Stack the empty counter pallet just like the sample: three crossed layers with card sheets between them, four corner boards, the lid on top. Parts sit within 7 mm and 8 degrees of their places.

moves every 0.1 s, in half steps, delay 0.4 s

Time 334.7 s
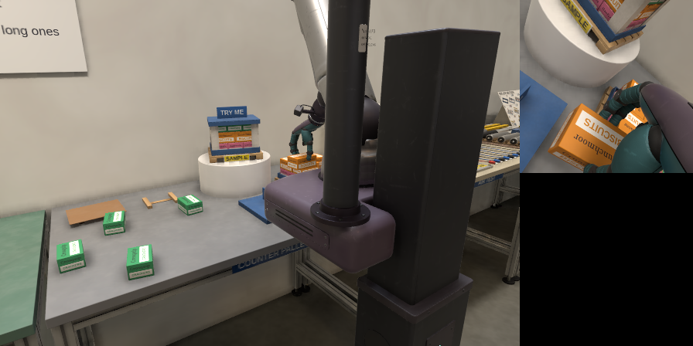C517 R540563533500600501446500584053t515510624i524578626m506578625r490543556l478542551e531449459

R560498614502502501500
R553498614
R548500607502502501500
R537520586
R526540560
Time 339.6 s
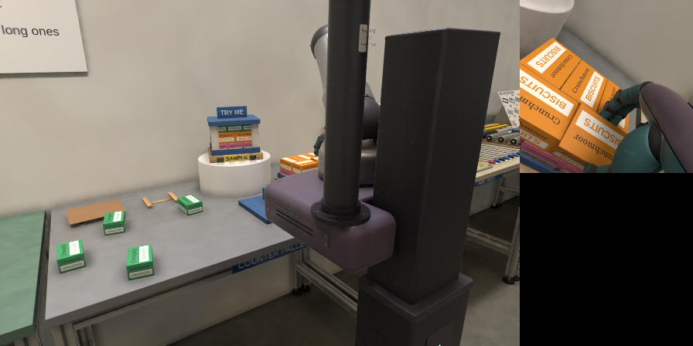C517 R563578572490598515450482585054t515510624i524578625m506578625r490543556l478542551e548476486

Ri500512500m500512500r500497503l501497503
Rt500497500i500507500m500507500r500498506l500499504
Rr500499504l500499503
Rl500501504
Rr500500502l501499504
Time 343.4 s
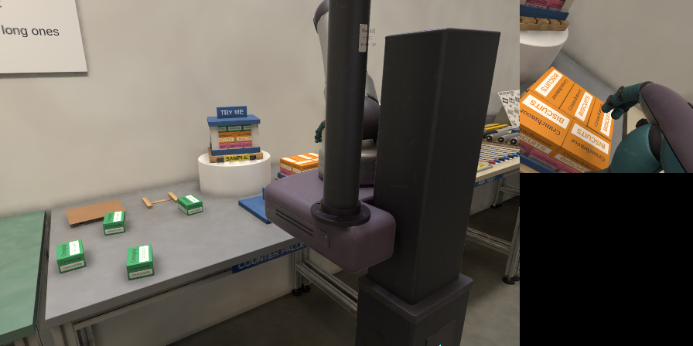C517 R563561561487596523451473583075t515502624i524592626m506591625r490540566l479539560e548461474

R500498496
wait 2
B500503500
B500513500
B500527500
B500541500
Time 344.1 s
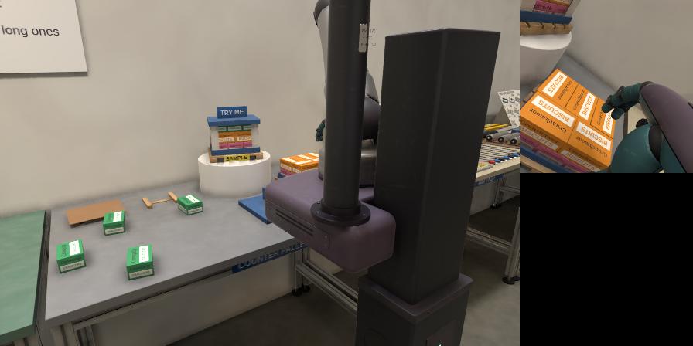C517 R563559558487596523451474583075t515502624i524592626m506591625r490540566l479539560e548459473

B500552500
B500560500
B500563500
B499563500
B499558500
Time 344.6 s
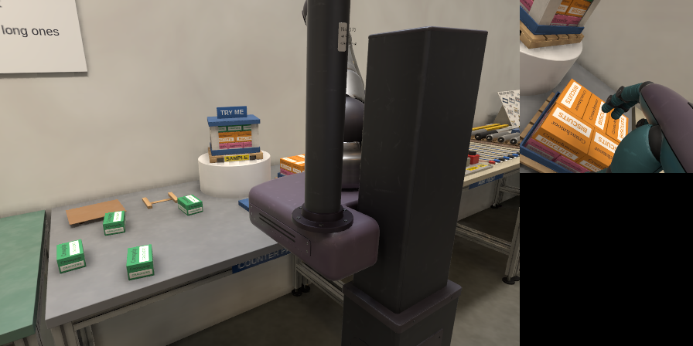C517 R550559550486596522451474583075t515502624i524592626m506591625r490540566l479539560e534458464

B500551500
B500540500
B500527500
B500513500
hold
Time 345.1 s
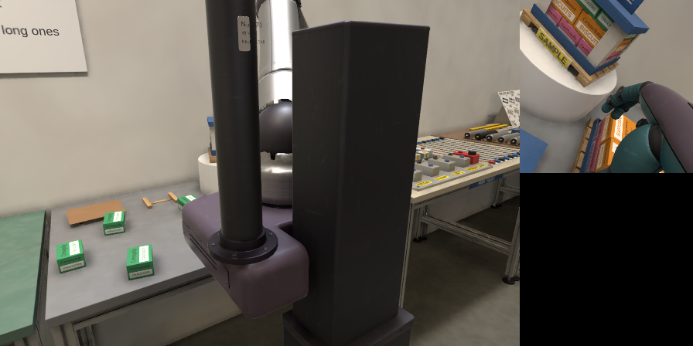C517 R521559532487596523451474583075t515502624i524592626m506591625r490540566l479539560e508459448

hold
hold
hold
hold
hold
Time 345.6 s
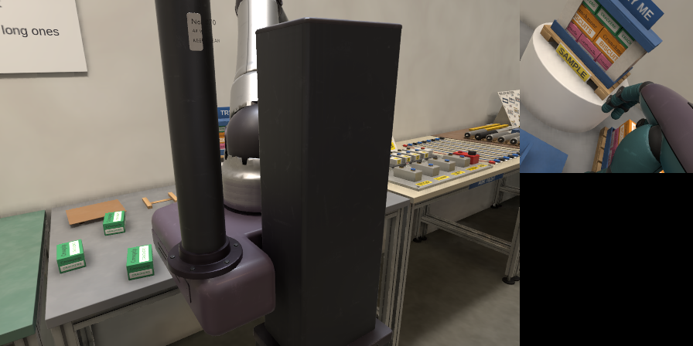C517 R517559530487597523451474583075t515502624i524592626m506591625r490540566l479539560e501459445

hold
R467498474503492488500t500496500i500503500m500504500
R436496451506482479500t500486499i500514499m500515500
R405494432508474469500
R394494425510470465500
R390496426510470465500
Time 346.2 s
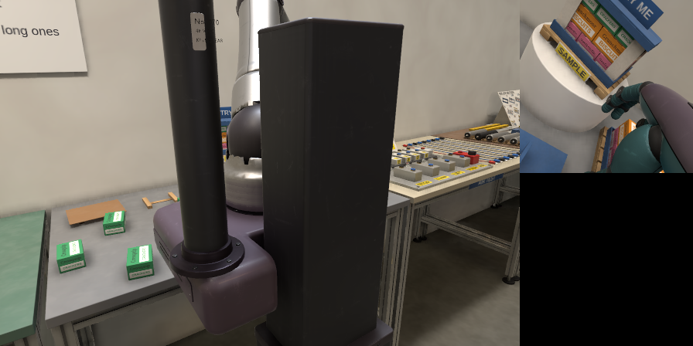C517 R517559530487597523451474583075t515502624i524592626m506592625r490540566l479539560e501458444

R389498428510470465500t500499500
R387496431509470467500
R387496433507468466500
R388494436507468466500
R389494438507466466500
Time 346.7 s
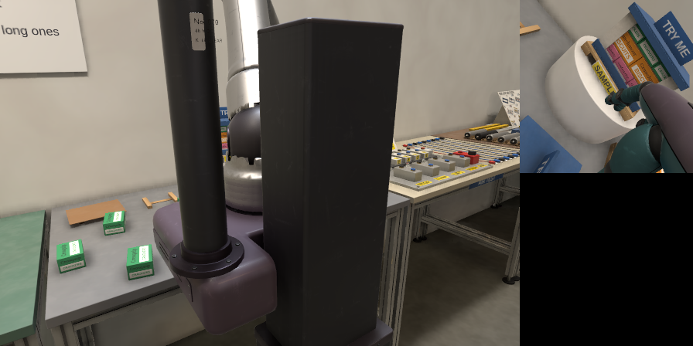C517 R498559518503596527433482572096t515488623i524605624m506606625r490540566l479539560e490448432

R390496445508466469500
R392498448508466469500
R392500452507466471500
R393500455506466468500
R394500458506466470500
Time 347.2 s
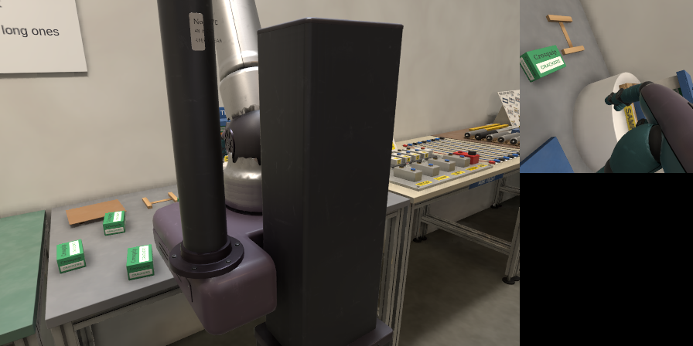C517 R476558506519592535416497554096t515488623i524605624m506606625r490540566l479539560e482442419

R393500460507466471500
R395500462507466471500
R394502464507464471500
R394504468507464471500
R396504474507464473500
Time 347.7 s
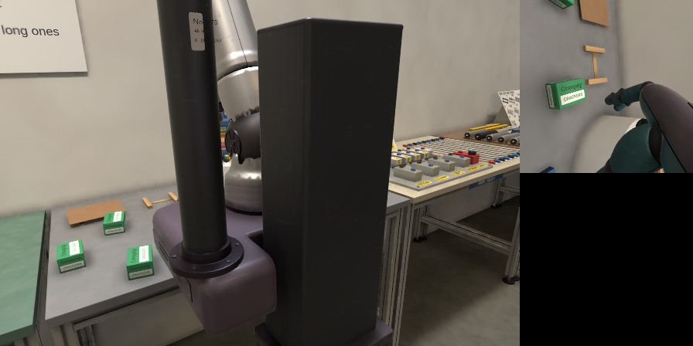C517 R454558498529585544407514533096t515488623i524605624m506606625r490540566l479539560e477441412

R399504477505462472500
R405502479505462472500
R406502482504462474500
R410504483506462474500
R413506487506462474500
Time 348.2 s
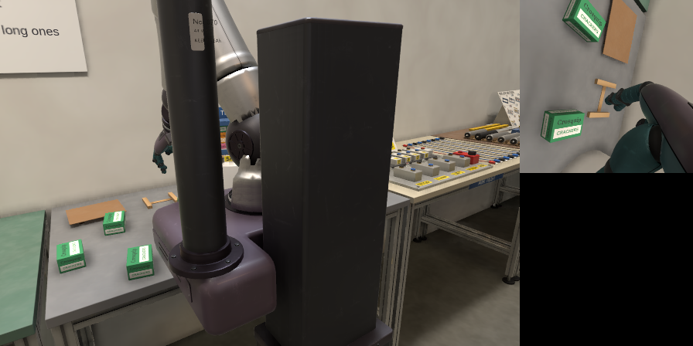C517 R433559492533576556406533510096t515488623i524605624m506606625r490540566l479539560e459446404

R416508490506462474500
R417508493503462475500
R421508494503460475500e457540496
R424510496503460477500
R429510500503460477500
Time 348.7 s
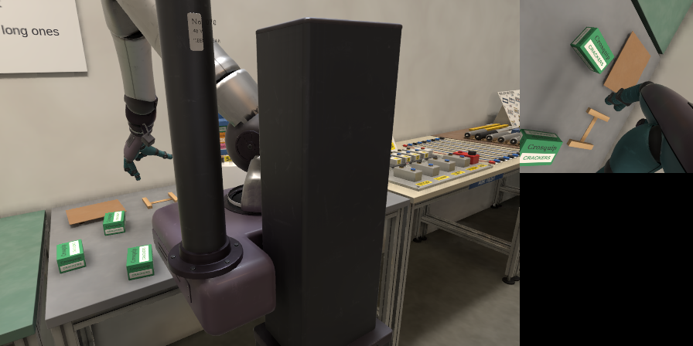C517 R413559490530568566414550487096t515488623i524605624m506606625r490540566l479539560e443455396

R432510503503460477500
R435510506503460477500
R439510508502458479500
R441512509502458479500e467546513
R442512509502458479500
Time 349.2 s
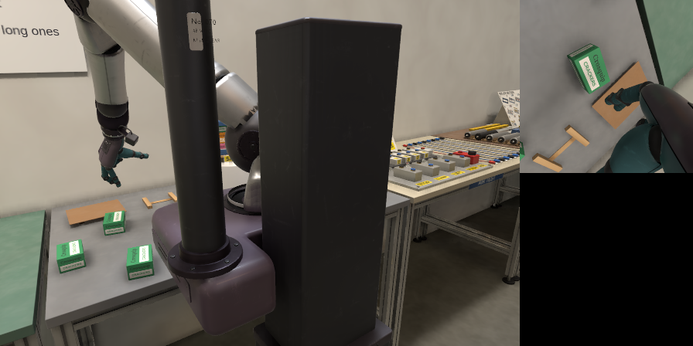C517 R397561489522563575431564467096t515488623i524605624m506606625r490540566l479539560e435463396

R444512510502458479500
R450512512501458481500e475546520
R455514514501458481500
R457516515500458483500
R459518516500456483500
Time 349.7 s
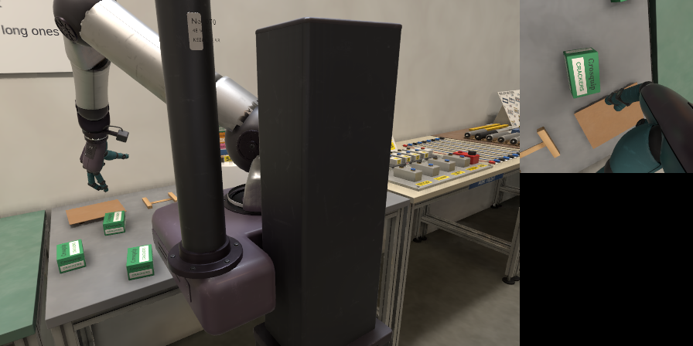C517 R383564491509559580454573451096t515488623i524605624m506606625r490540566l479539560e429472399

R463518517500456483500
R467518517500456483500e484548530
R471518519500456483500
R474520517498456484500e486552529
R475520518498456484500
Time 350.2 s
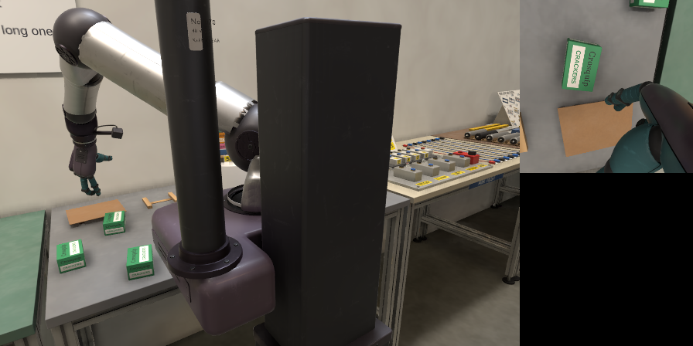C517 R373567495493559580480578441096t515488623i524605624m506606625r490540566l479539560e426480405

R477522519497456486500
R480524518497456486500
R484524517499456487500
R488524514499456487500e496546533
R490524513498458488500
